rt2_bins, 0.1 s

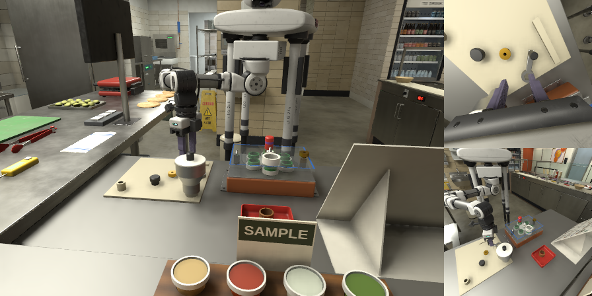R 730 -71 92, 0 0 -100, -99 12 0, 43. Base. Camera 1449 338 418, -87 -35 -36, -38 93 1

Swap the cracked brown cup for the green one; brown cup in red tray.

0 132 116 118 129 128 154 154 128 128 128
